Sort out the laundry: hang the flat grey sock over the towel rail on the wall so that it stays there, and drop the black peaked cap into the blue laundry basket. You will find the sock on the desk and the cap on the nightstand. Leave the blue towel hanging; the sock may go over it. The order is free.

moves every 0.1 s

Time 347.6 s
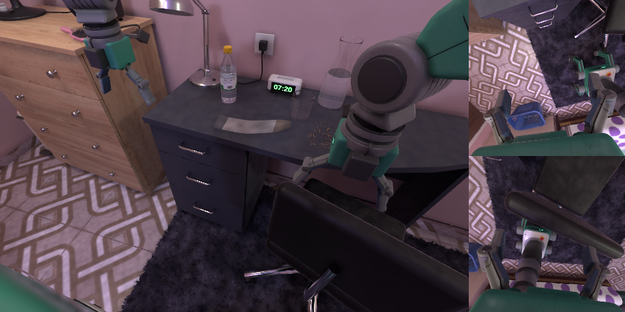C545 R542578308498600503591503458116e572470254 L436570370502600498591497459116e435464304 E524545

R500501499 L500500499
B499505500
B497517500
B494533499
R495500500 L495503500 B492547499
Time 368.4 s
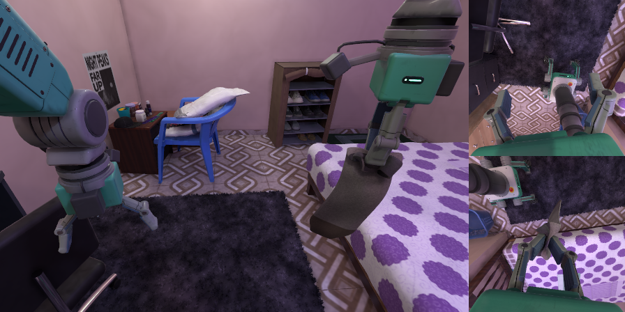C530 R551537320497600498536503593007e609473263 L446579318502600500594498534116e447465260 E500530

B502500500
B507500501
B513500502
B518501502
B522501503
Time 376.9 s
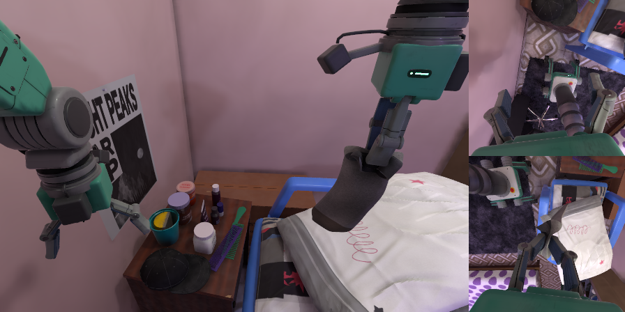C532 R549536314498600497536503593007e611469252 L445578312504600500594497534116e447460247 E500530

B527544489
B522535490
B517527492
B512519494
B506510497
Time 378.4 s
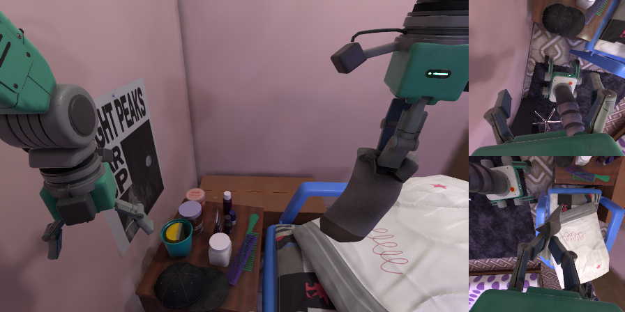C531 R551536313497600498536503593007e612470252 L447577311502600500594498534116e448460246 E500530

hold
R499501498
hold
hold
hold
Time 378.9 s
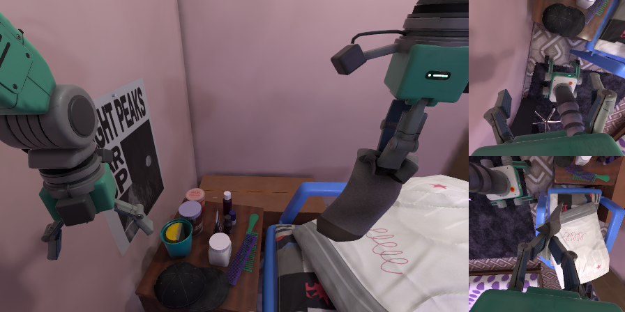C531 R551536313497600498536503593007e612470252 L446577311502600500594498534116e448460247 E500530

hold
hold
hold
hold
hold
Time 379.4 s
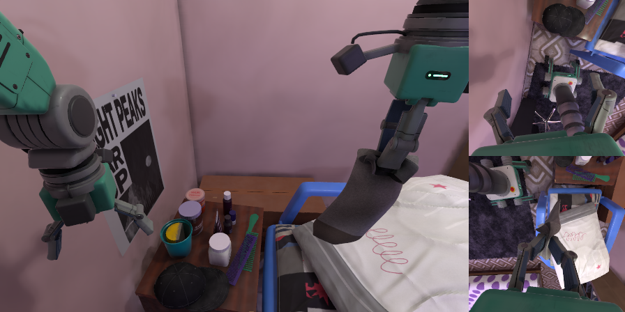C531 R551536313497600498536503593007e612470252 L446577311502600500594498533116e448460247 E500530

hold
R499501498 L499502498
R499506498e491511520 L499506498e501515523
R499513498e491518520 L499513499e501522522
R499520498e491525520 L500521499e501529523
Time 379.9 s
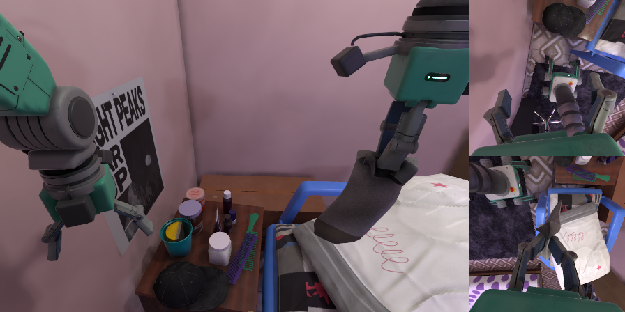C531 R551536313497600498536503593007e612470252 L446578311502600500594498534116e448461247 E500530

R499525499e491527521 L500526499e500532525
R499527499e491528521 L499528498e500533526
R499525498e491527520 L499525498e500532523
R498521498e492527519 L499522498e500531521
R498521498e492527519 L500522498e500531521
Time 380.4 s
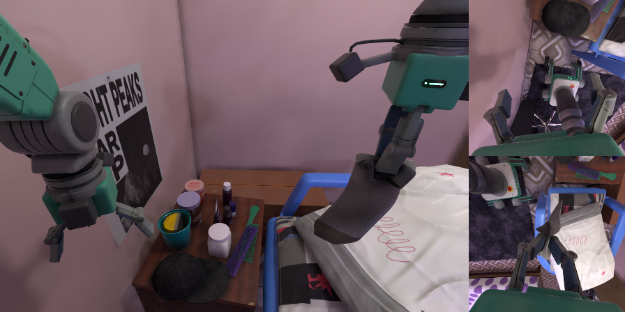C531 R551538313497600497536503593007e612470253 L446579311502600500594498534116e448461248 E500530

R499521498e492527519 L500522499e500531521
R499522499e492527519 L500522499e501531521
R499521498e492527519 L499522499e501530521
R499521498e492527519 L499521498e500530520
R499519498e492527518 L499519498e500530518
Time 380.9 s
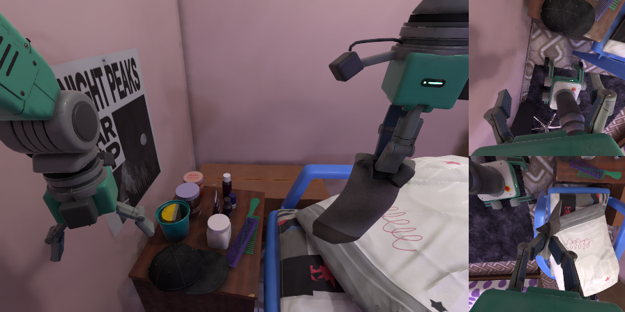C531 R551538314497600497536503593007e612472253 L446579312502600500594498534116e448462249 E500530

R499513499e491524517 L500514499e500527515
R499506498e491515517 L500507499
Re492508518
hold
hold
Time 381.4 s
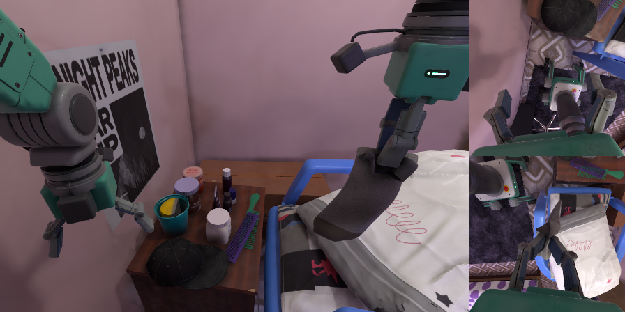C531 R551536314497600498536503593007e612470253 L446577312502600501594498533116e448461248 E500530

hold
hold
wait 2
L503511517500492500500e499517541
L507522535500483500500e498527560
L509529546500478500500e502536567
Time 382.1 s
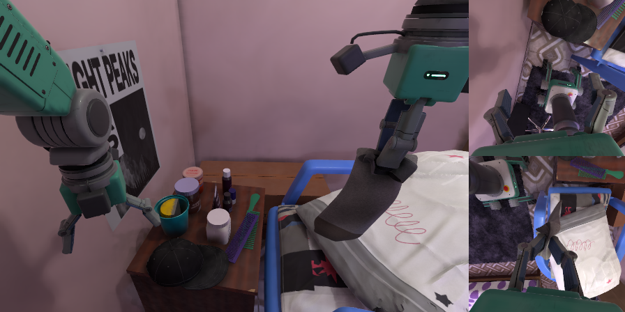C531 R551536314497600498536503593007e612470253 L448581319502600500590498544116e447464256 E500530

L509529545501478500500e503539562
L509529541501479499500e504542559
L508531539501479499500e502545556
L506536535501478500500e502548553
L505540531501478500500e500550550
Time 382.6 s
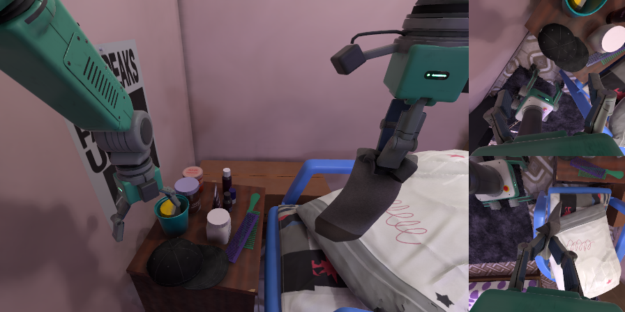C531 R551536314497600498536503593007e612470253 L452597340502600501567498574116e449479277 E500530

L504544526501479500500e500553547
L504547522501479500500e502556543
L503550519501478500500e500558540
L504548517502479500500e501558536
L502532510502487500500e501545525
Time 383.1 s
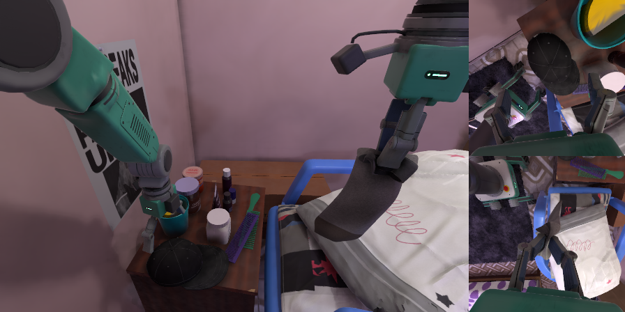C531 R551536314497600498536503593007e612470252 L454618352501600501538499593116e450499293 E500530

Le500529515
L499501499
hold
L499501499500500499500
hold
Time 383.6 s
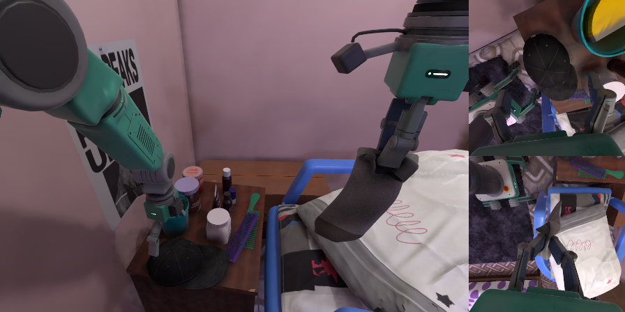C531 R551536314497600498536503593007e612470252 L455623354501600503531497595116e450502295 E500530

hold
L499518498500497500500
L499536499500495500500
L499545498500495500500
L499539499501496500500
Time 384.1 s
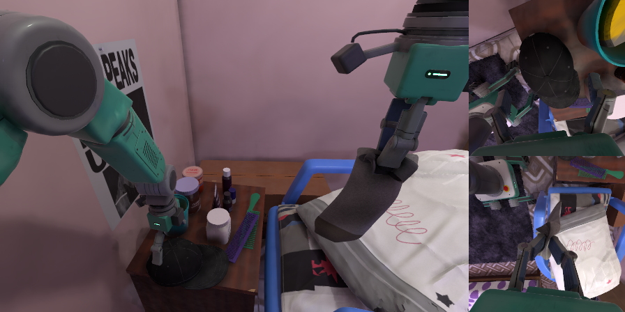C531 R551536314497600498536503593007e612470252 L454632354501600502526498596116e451510299 E500530

L499533498
L499529498
L500528498
L500526498
L500517498
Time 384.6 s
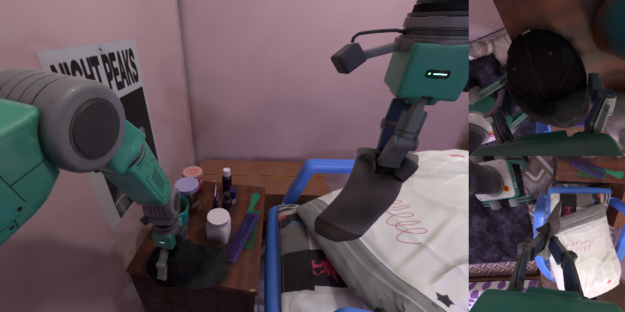C531 R551536314497600498536503593007e612470252 L455650353501600502524498597116e451523303 E500530

hold
L499501498
hold
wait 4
L499500498500500499490
L499500498500500499490
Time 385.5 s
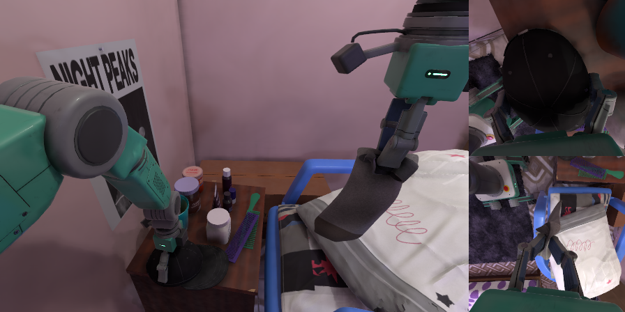C531 R551536314497600498536503593007e612470252 L454652353501600503524497597116e451524303 E500530

L499500499500500500490
hold
hold
L500501498500500500490
L500501498500500500490
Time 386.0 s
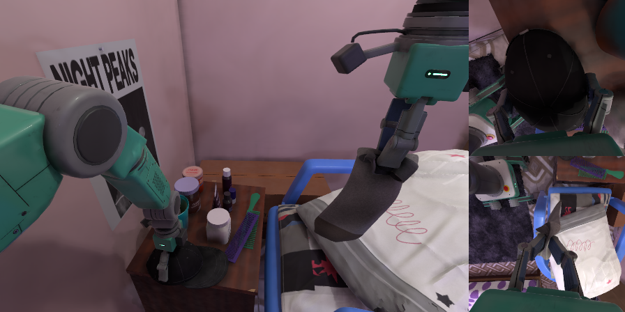C531 R551536314497600498536503593007e612470252 L454651354501600503524497597109e451524303 E500530

L500501498500500500490
L499501498500500500490
L499501498500500499490
L499501498499500499490
L499501498500500500490
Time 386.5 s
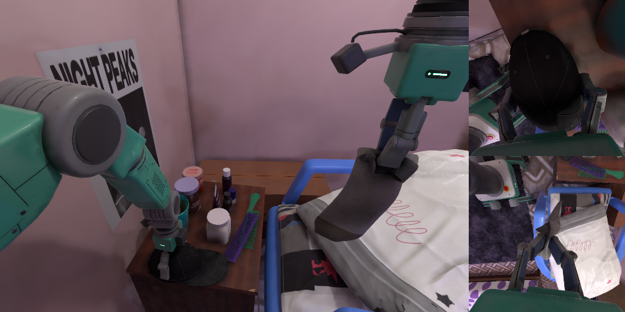C531 R551536314497600498536503593007e612470252 L454651354501600503524497597097e451524303 E500530

L499502498500500500490
L500502498500499500490
L500502498499499500490
L500502498499500500490
L499502498500500500490
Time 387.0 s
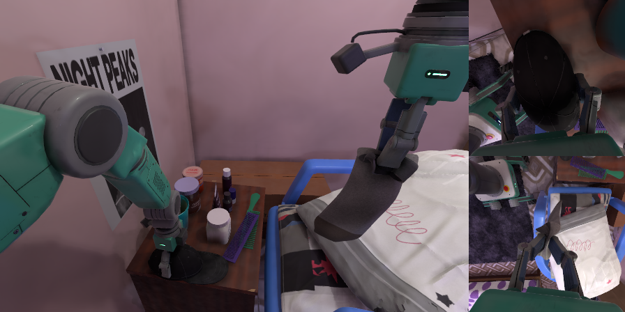C531 R551536314497600498536503593007e612470252 L454651354501600503524497597086e451524303 E500530

L499502498500500500490
L499502498500500500490
L499502499500500499490
L499502498500500499490
L499500498500500500490
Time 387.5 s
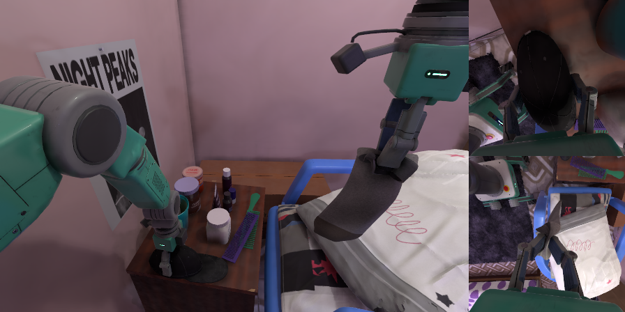C531 R551536314497600498536503593007e612470252 L454651354501600503523497597076e451524303 E500530

L499487499500500500490
L500470500500500500490
L500459500500500500490
L500458498500500500490
L499459498500500499490
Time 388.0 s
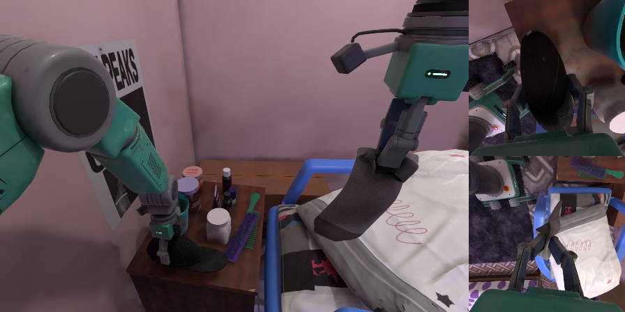C531 R551536314497600498536503593007e612470252 L454637354501600503524497597067e452512299 E500530

L499459497500500499490
L498460492500501500490
L498461486500503500490
L497463478499507500490
L496464471499512500490
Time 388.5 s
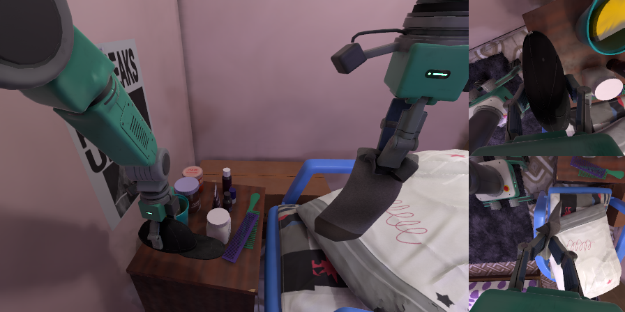C531 R551536314497600497536503593007e612470252 L454617348501600503528497596061e451495290 E500530

L494465465500515500490
L493466460500516499490
L493466457499516499490
L494466456499515500500
L494465456499515500500
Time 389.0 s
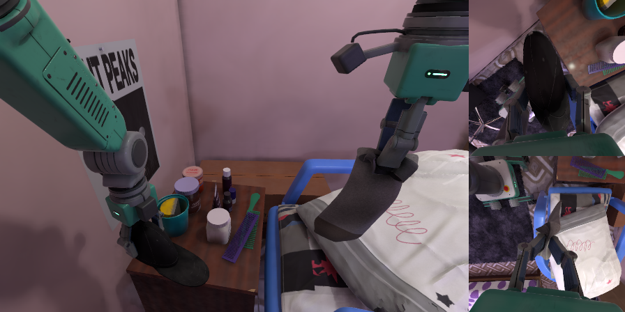C531 R551536314497600497536503593007e612470252 L451599329502600503553497585058e445474273 E500530

L494467458499515500500
L495478472499511500500
L498492488
hold
hold
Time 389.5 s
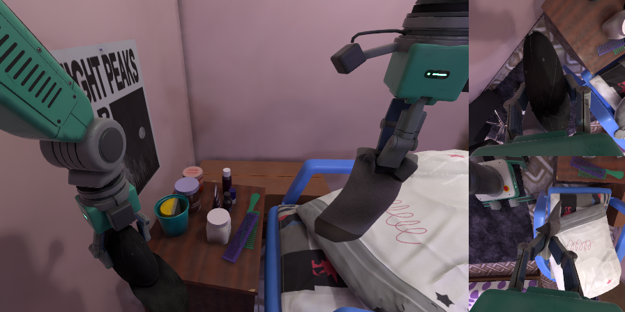C531 R551536314497600498536503593007e612470253 L449589318502600501565498576058e442466262 E500530

hold
hold
L499501498
L499501497
hold
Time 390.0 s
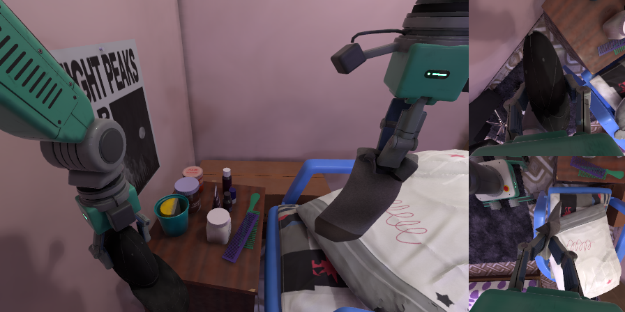C531 R551536314497600498536503593007e612470253 L449589317502600501565498576058e442466262 E500530

L499500498
hold
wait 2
B499499499
B496493495
B490483490
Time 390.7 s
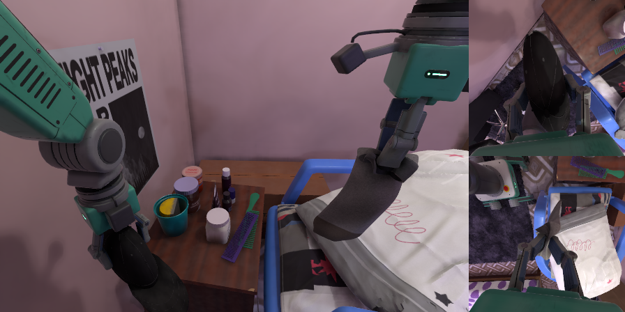C531 R551536314498600497536503593007e613470252 L449590317502600501565498576058e443466262 E500530

B484473484
B478464478
B474457473
B469450469
B466446466
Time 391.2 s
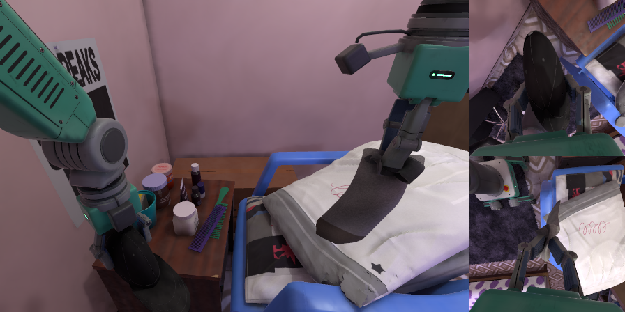C531 R552536314497600497536503593007e615471252 L450589317502600501565498576058e444466262 E500530

B463443463
B459442461
R504505505 L504504504500500500500 B458441460
B460439462
B462441464
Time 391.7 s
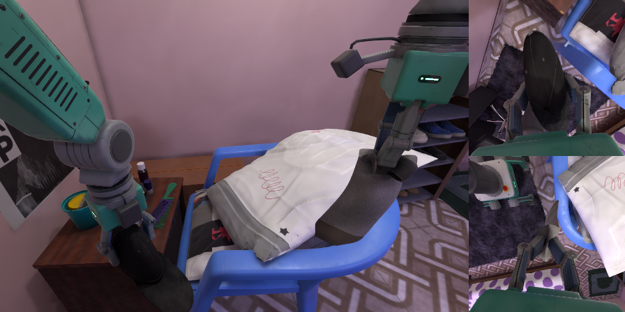C530 R553536318497600498536503593007e614474262 L451590322502600502565497576058e445470271 E500530

B467447466
B472455470
B477462475
L495502499 B482469480
B488477485
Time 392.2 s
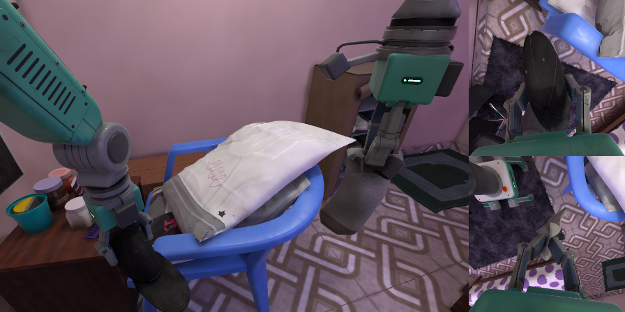C530 R550537320497600498536503593007e608473264 L448591323502600502565497576058e440471273 E500530

B493486491
B498494495
B501495494
B503491488
B505484480
